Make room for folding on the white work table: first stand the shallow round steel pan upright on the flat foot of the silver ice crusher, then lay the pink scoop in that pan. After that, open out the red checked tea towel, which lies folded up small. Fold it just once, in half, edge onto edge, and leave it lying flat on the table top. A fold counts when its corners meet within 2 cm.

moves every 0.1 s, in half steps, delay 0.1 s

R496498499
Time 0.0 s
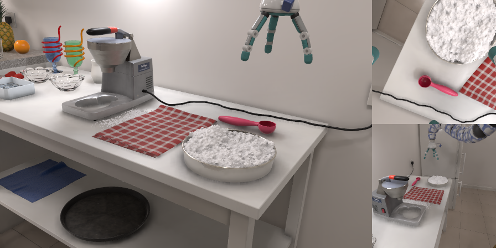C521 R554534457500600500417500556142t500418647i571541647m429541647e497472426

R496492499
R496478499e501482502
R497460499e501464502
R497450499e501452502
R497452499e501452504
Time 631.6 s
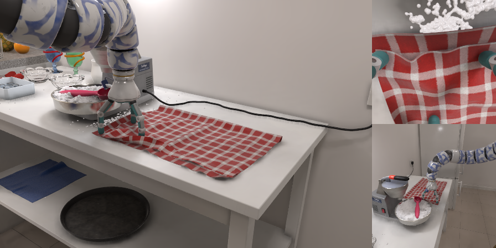C521 R459598490500600501595500531125t500429646i560535647m439536647e454518424

R494500500500496500500m488507499
R490500501500492500500m492504500
R487498500500490500500t500497500m500500501
R487498500500490500500m503498501
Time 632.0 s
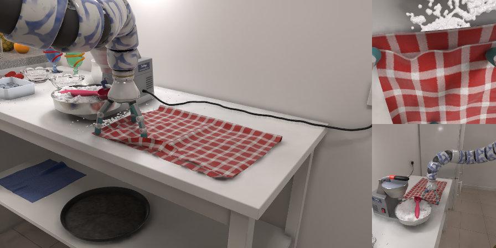C521 R458598490500600501594500534142t500420646i569540646m427542646e454518424

R487498500500490500500
R487498500502490499500t500501500
R489498499502492499500
R491498499502494499500m501499500
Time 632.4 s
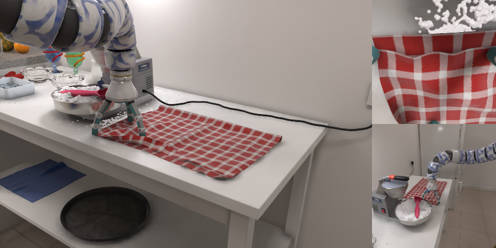C521 R457598490500600501592500539142t500419646i569540646m430540646e453518423

Rm502499500
hold
hold
Rm501500501
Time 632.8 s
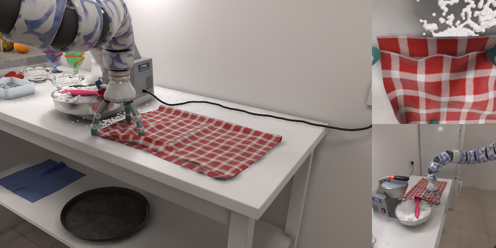C521 R456598490500600502591499541142t500420646i569540646m431540646e453517423

Rm500500501
hold
hold
hold
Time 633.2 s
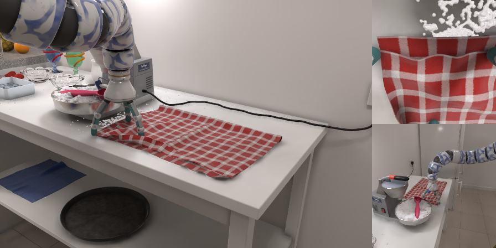C521 R456598490500600502591499541142t500420646i569540646m431540647e453517423

hold
hold
Rm500501500
hold
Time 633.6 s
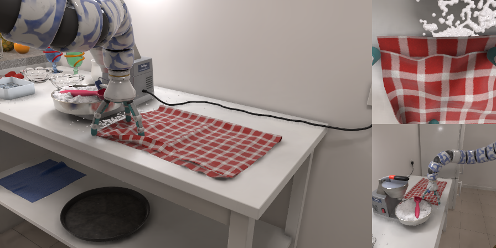C521 R456598490500600502591499541142t500420646i569540646m431540647e453517423

hold
hold
Rm501500500
hold
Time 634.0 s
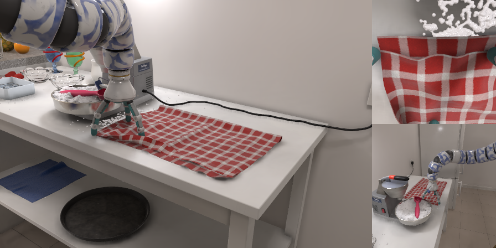C521 R456598490500600502591499541142t500420646i569540646m431540647e453517423

hold
hold
Rm500499500
hold
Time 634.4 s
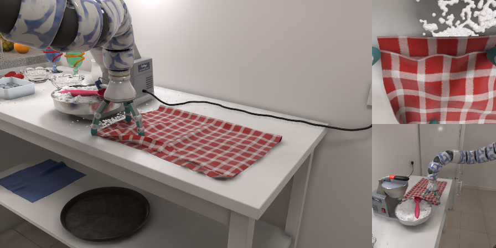C521 R456598490500600502591499541142t500420646i569540646m431540647e453517423

hold
hold
hold
Rm501500500
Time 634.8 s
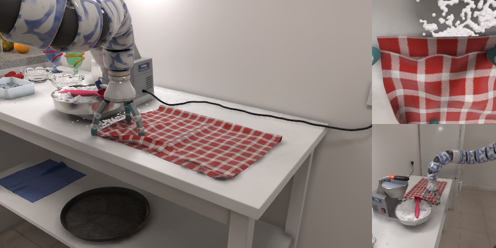C521 R456598490500600502591499541142t500420646i569540646m431540647e453517423

hold
hold
hold
hold
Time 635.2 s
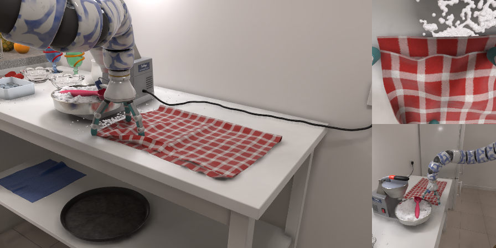C521 R456598490500600502591499541142t500420646i569540646m431540646e453517423

hold
hold
hold
hold
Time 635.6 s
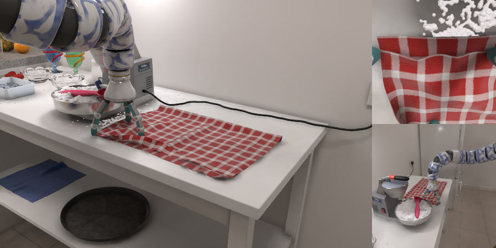C521 R456598490500600502591499541142t500420646i569540646m431540646e453517423

hold
hold
hold
hold
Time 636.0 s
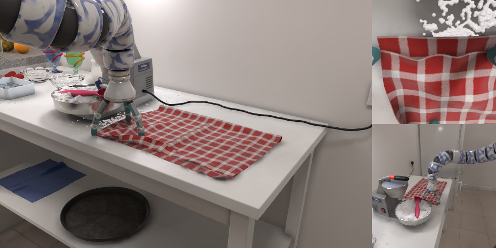C521 R456598490500600502591499541142t500420646i569540646m431540646e453517423

Rm500500501
hold
hold
hold
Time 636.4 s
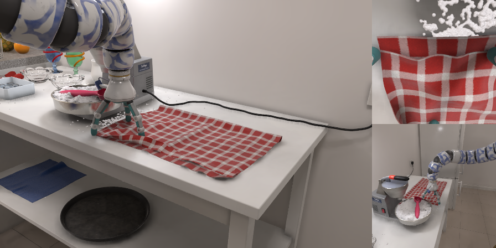C521 R456598490500600502591499541142t500420646i569540646m431540647e453517423

hold
hold
R497492499
R497486499
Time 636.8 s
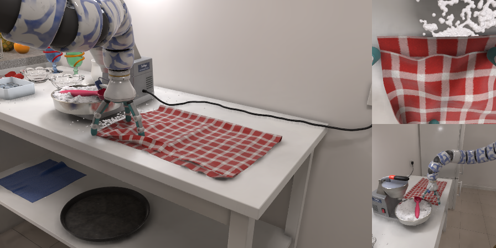C521 R456598490500600502591499541142t500420646i569540646m431540647e453517423

R497480499m500499499
R496478501m500500499
R496484501
hold
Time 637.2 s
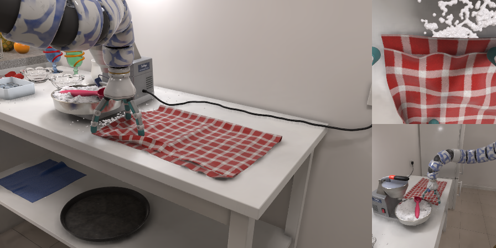C521 R456595490500600502591499541142t500420646i569540646m431540646e454516423

hold
hold
R499496498501496496500t500507500i493496500m507496500
R501494497500492494500t500513500i489494500m511494500
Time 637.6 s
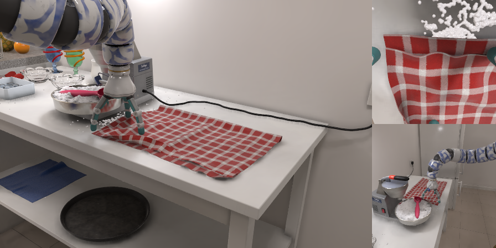C521 R456594490500600502591499541142t500420646i569540646m431540646e454516423

R505492496501488491500t500512500i489494500m510494500
R505492496501486489500t500508500i489494500m510494500
R508492497501484489500t500505500i489494500m510494500
R506492498501484489500t500504500i489494500m510494500e495494493
